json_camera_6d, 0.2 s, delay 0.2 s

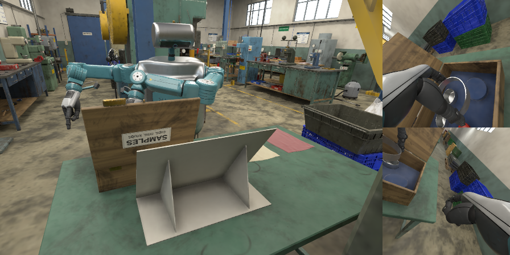R -523 -26 924, -2 92 38, -9 38 -92, 0, tips 33 78 95, 29 110 121, 6 40 64. L -258 19 847, -2 92 39, 22 -37 90, 90, tips 15 7 124, 21 -99 126, 4 -95 125. Base. Camera 502, 2 -92 -38
{"right": {"position": [-0.523, -0.026, 0.924], "rotation": [0.996, 0.057, -0.075, -0.091, 0.378, -0.921], "gripper": 0.000, "thumb": [0.033, 0.078, 0.095], "index": [0.029, 0.110, 0.121], "middle": [0.006, 0.040, 0.064]}, "left": {"position": [-0.258, 0.019, 0.847], "rotation": [-0.975, -0.104, 0.196, 0.221, -0.374, 0.901], "gripper": 0.090, "thumb": [0.015, 0.007, 0.124], "index": [0.021, -0.099, 0.126], "middle": [0.004, -0.095, 0.125]}, "base": [0.000, 0.000, 0.000]}

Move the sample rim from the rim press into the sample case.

{"right": {"position": [-0.523, -0.026, 0.924], "rotation": [0.996, 0.056, -0.076, -0.091, 0.378, -0.921], "gripper": 0.000, "thumb": [0.033, 0.078, 0.095], "index": [0.029, 0.111, 0.121], "middle": [0.005, 0.041, 0.064]}, "left": {"position": [-0.317, 0.061, 0.847], "rotation": [-0.976, -0.105, 0.190, 0.215, -0.368, 0.904], "gripper": 0.075, "thumb": [0.016, -0.012, 0.127], "index": [0.020, -0.090, 0.128], "middle": [0.004, -0.089, 0.125]}, "base": [0.000, 0.000, 0.000]}
